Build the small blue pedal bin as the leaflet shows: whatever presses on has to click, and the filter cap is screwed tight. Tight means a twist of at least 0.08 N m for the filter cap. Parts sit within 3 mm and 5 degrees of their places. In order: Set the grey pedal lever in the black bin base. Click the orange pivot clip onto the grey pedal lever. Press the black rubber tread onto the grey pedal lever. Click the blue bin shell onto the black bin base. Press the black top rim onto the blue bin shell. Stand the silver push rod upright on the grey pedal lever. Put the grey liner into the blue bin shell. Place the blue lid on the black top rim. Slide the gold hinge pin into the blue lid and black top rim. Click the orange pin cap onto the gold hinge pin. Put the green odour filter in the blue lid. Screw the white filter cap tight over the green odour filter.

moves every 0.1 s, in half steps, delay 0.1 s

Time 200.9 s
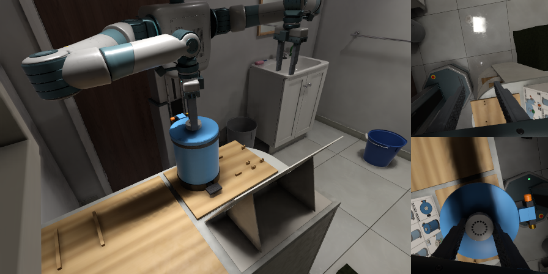C534 R485598419501600500481500598055e410536379 L581578489500600501553500415060e622522562

R498504503502604501500
R498502503502606501500
R498502503502608501500
R499502504502608501500
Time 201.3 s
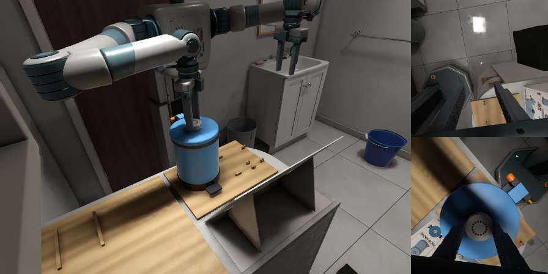C534 R485598419500600500530500595055e410537379 L581578489500600501553500415060e622522562

R499502504502608501500
R499502504500608500500
R499502504500610500500
R499502504500610500500
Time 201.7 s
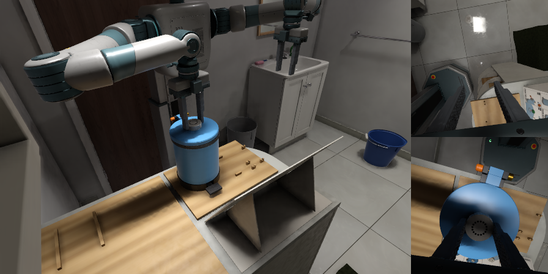C534 R485599419500600500581500559055e410537379 L581578489500600501553500415060e622522562

R500502503500610500500
R500502503500608500500
R500500503500608500500
R500500503500608500500
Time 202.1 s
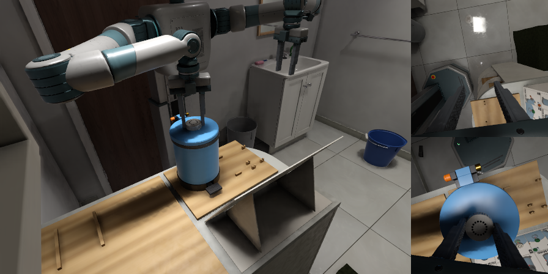C534 R485599419500600500600500505055e411538379 L581578489500600501553500415060e622522562

R500502503501608498500
R500502503501608498500
R499502502500608500500
R499500502500610500500
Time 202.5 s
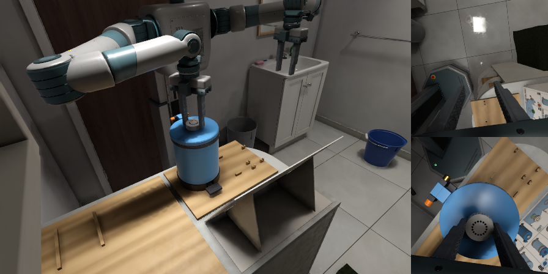C534 R485599419500600500586500450055e411539379 L581578489500600501553500415060e622522562

R499500502500610500500
R499502502500608500500
R499502502500608500500
R499500502500608500500
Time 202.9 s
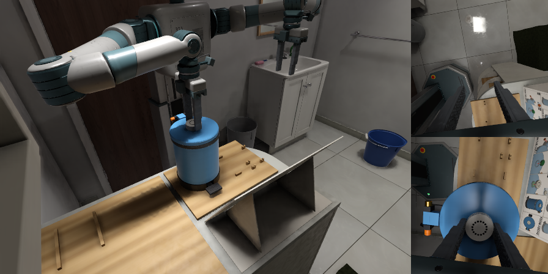C534 R485599419500600500545500411055e411540379 L581578489500600501553500415060e622522562

R499500502500608500500
R499502502500608500500
R499502502500608500500
R499502502498592499500
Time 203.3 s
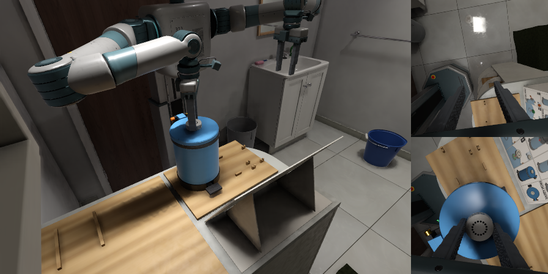C534 R485599419500600500489500401055e411540379 L581578489500600501553500415060e622522562

R499500502498562499500
hold
hold
hold
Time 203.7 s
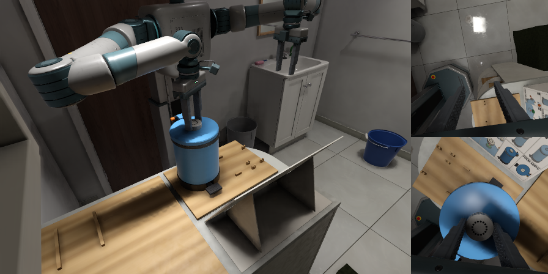C534 R485599419500600500451500413055e411541379 L581578489500600501553500415060e622522562

hold
hold
hold
R499502502500502500500
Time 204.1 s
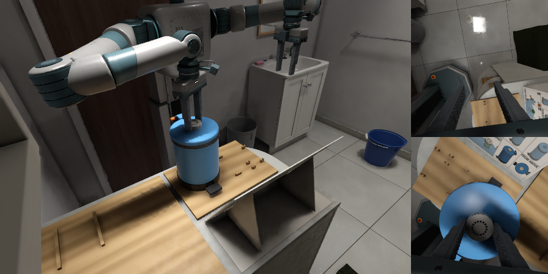C534 R485599419500600500450500413055e411541379 L581578489500600501553500415060e622522562

R499504502500506500500
R499506502500510500500
R499506502500516500500
R499506502500520500500
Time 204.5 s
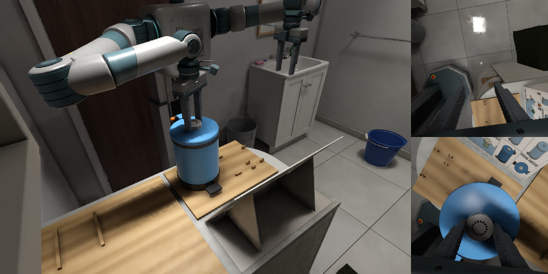C534 R485599419500600500448500415055e411541379 L581578489500600500553500415060e622522562

R499506502500526500500
R499506502500530500500
R499506502498532499500
R499506502498534499500
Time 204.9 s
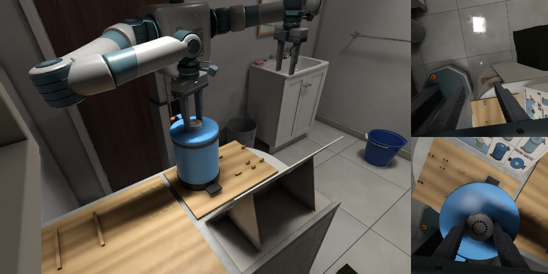C534 R485599419500600500438500422055e411541379 L581578489500600500553500415060e622522562

R499506502500536500500
R499506502500534500500
R499506502500532500500
R499506502500528500500
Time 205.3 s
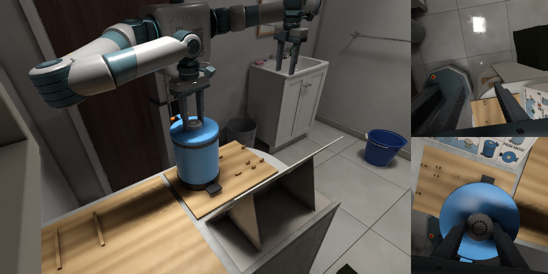C534 R485599419500600500425500434055e411541379 L581578489500600501553500415060e622522562

R499506502500524500500
R499506502500518500500
hold
hold
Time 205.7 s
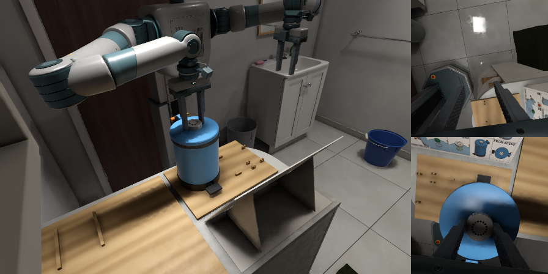C534 R485599419500600500417500444055e411542379 L581578489500600501553500415060e622522562

hold
R499508502
hold
R499506502
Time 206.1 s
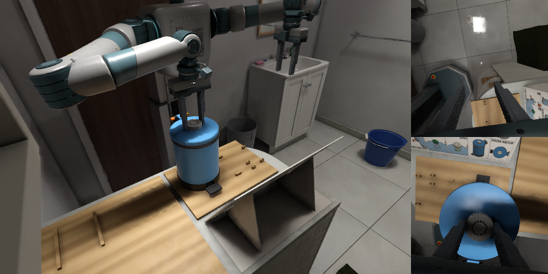C534 R485599419500600500416500446055e411542379 L581578489500600501553500415060e622522562

hold
hold
hold
hold
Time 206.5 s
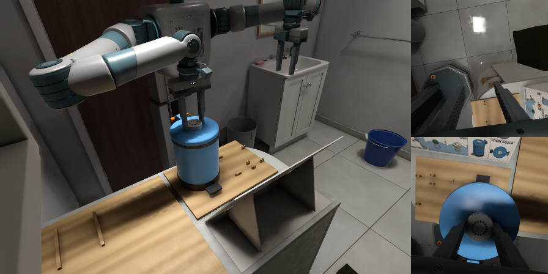C534 R485599419500600500416500446055e411542379 L581578489500600500553500415060e622522562

hold
hold
hold
hold
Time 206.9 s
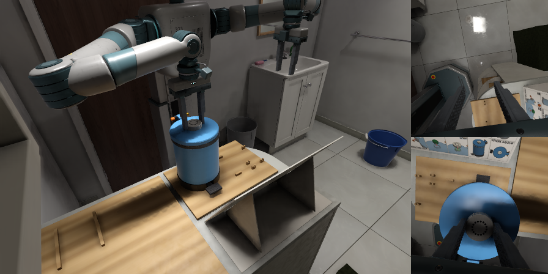C534 R485599419500600500416500446055e411542379 L581578489500600501553500415060e622522562

R499498502
hold
hold
hold
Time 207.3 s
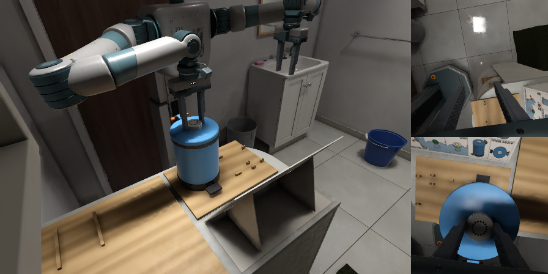C534 R485599419500600500416500446055e411542379 L581578489500600501553500415060e622523562

R499498502500500500514
R499498502500500500511
hold
hold
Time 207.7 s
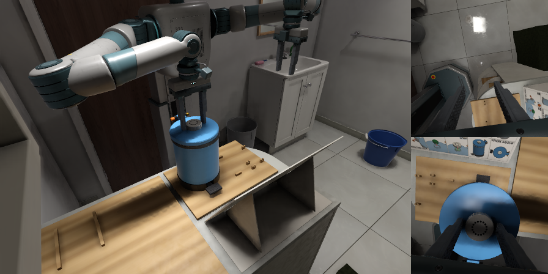C534 R485599419500600500416500446066e411542379 L581578489500600501553500415060e622522562

hold
R496482499500502500500
R494454495500506500500
R481418478498526499500
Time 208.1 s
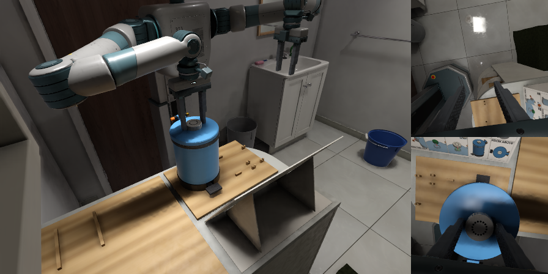C534 R485599419500600500416500446066e411541379 L581578489500600501553500415060e622522562

R467386455500556500500
R454376435500582500500
R448380423500600500540
R448406426500600500540
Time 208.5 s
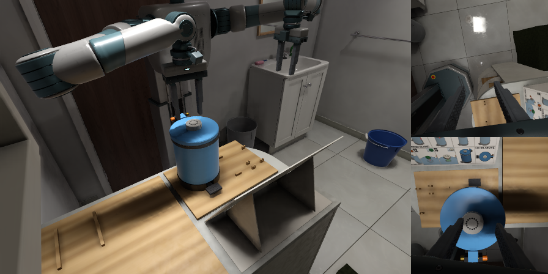C534 R481584413500600500406500466066e405534380 L582578489500600501553500415060e622522562

R456438436500588500539
R468468453500564500500e458484513
R481486473500538500500e478488509
hold
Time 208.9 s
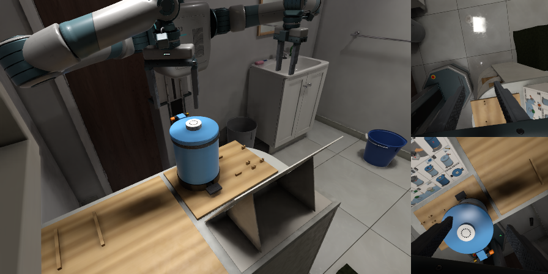C534 R474573402501600500401501514110e395528382 L581578489500600501553500415060e622522562

hold
hold
hold
hold
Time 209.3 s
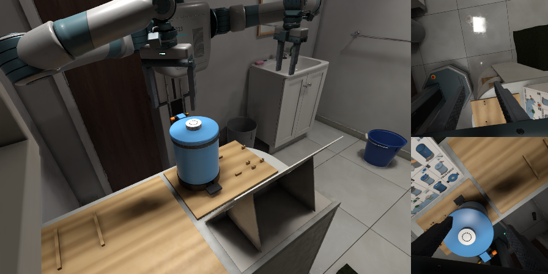C534 R473572401501600500402501522110e393527383 L581578489500600501553500415060e622522562

hold
hold
hold
hold
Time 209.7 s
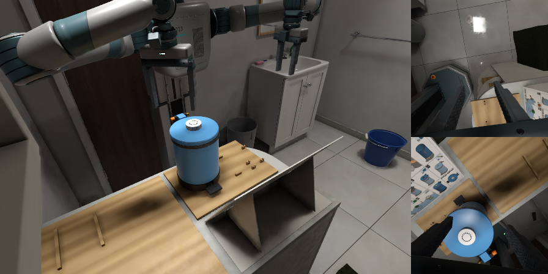C534 R473572401501600500402501521110e393527383 L581578489500600501553500415060e622522562

hold
hold
hold
hold
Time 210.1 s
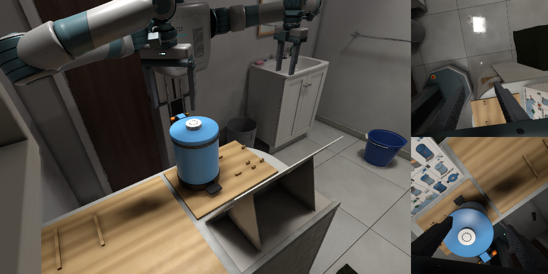C534 R473572401501600500402501521110e393527383 L581578489500600501553500415060e622522562

done
